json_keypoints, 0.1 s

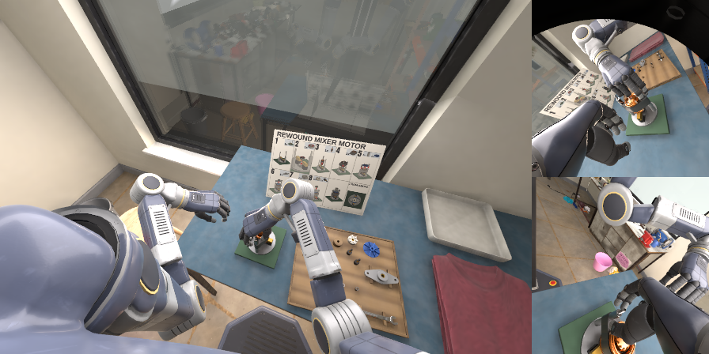R 337 144 128, -3 3 -100, -57 82 4, 25, tips 15 27 125, 24 67 126, 6 67 125, -10 41 64, -22 39 58. L 350 286 154, 10 -18 -98, -46 87 -21, 19, tips 15 -30 125, 21 -64 125, 4 -65 126, -12 -65 122, -28 -67 109. Base. Camera 105 28 764, 60 22 -77, 34 -94 0
{"right": {"points": [340.1, 140.9, 247.9, 349.4, 125.4, 127.1, 323.8, 162.8, 128.8], "thumb": [15.4, 26.6, 124.7], "index": [23.5, 67.0, 125.6], "middle": [5.8, 67.0, 125.4], "ring": [-10.0, 41.0, 63.7], "little": [-21.7, 39.1, 58.1]}, "left": {"points": [337.7, 307.9, 271.4, 340.8, 303.3, 149.9, 358.7, 269.3, 158.1], "thumb": [15.0, -29.9, 124.6], "index": [21.0, -64.0, 125.3], "middle": [4.1, -64.5, 125.5], "ring": [-12.4, -65.2, 121.7], "little": [-27.6, -67.4, 109.5]}, "base": [0.0, 0.0, 0.000]}

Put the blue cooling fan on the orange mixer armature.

{"right": {"points": [340.2, 141.5, 260.3, 349.7, 125.9, 139.5, 323.7, 163.6, 141.3], "thumb": [15.5, 26.5, 124.7], "index": [23.4, 67.4, 125.5], "middle": [5.8, 67.8, 125.4], "ring": [-10.0, 40.5, 64.9], "little": [-21.6, 39.2, 58.7]}, "left": {"points": [337.6, 307.9, 271.4, 340.7, 303.5, 150.0, 358.7, 269.4, 158.0], "thumb": [15.1, -29.5, 124.7], "index": [21.0, -64.1, 125.3], "middle": [4.1, -64.4, 126.1], "ring": [-12.5, -65.7, 121.7], "little": [-27.5, -67.3, 109.4]}, "base": [-0.2, -0.1, 0.000]}
